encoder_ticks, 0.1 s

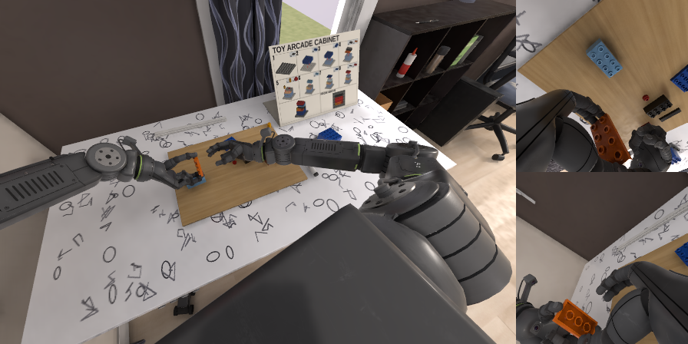R joints 21 62 -46 111 147 -13 9, 479 -131 851, 0 100 -1, 97 -1 -26, 51, tips 13 8 104, 20 71 106, 5 71 106, -9 34 55, -18 33 50. L joints 88 28 -109 92 137 -39 124, 481 -75 852, -9 -99 -6, 17 -8 98, 58, tips 13 -5 104, 20 -76 105, 5 -76 105, -8 -35 47, -18 -35 42. Torso joints 620. Base. Head -33 55. Camera 114 -41 1279, 48 -32 -82, -55 -84 0
2286,2750,1519,3312,3715,1897,2156,51,13,8,104,20,71,106,5,71,106,-9,34,55,-18,33,50,3049,2365,813,3091,3609,1608,3456,58,13,-5,104,20,-76,105,5,-76,105,-8,-35,47,-18,-35,42,620,0,0,2048,1670,2669

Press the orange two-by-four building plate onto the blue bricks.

2306,2806,1517,3312,3641,1870,2225,51,12,8,104,20,71,106,5,71,106,-9,34,55,-18,33,49,3084,2343,798,3064,3562,1556,3408,43,14,-29,102,19,-64,105,5,-64,104,-8,-34,48,-18,-35,42,619,0,0,2048,1670,2669
